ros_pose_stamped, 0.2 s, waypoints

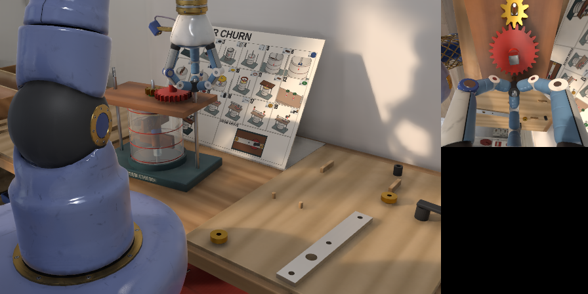R 470 169 197, 0 0 -100, 94 -35 0, 13, tips 0 -15 132, 12 6 132, -13 7 132. Base. Camera -228 -477 475, 71 59 -39, 64 -77 -1
pose: {position: {x: 0.4697, y: 0.1690, z: 0.1968}, orientation: {x: 0.820, y: 0.572, z: 0.000, w: 0.002}}
gripper: {position: 0.0128}
thumb: {thumb_x: 0.0000, thumb_y: -0.0152, thumb_z: 0.1318}
index: {index_x: 0.0122, index_y: 0.0063, index_z: 0.1321}
middle: {middle_x: -0.0127, middle_y: 0.0068, middle_z: 0.1319}
base: {forward: 0.0000, left: 0.0000, turn_left: 0.000}

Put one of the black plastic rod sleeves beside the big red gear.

pose: {position: {x: 0.4698, y: 0.1692, z: 0.1895}, orientation: {x: 0.820, y: 0.572, z: 0.000, w: 0.002}}
gripper: {position: 0.0000}
thumb: {thumb_x: 0.0000, thumb_y: -0.0114, thumb_z: 0.1297}
index: {index_x: 0.0068, index_y: 0.0029, index_z: 0.1290}
middle: {middle_x: -0.0078, middle_y: 0.0043, middle_z: 0.1290}
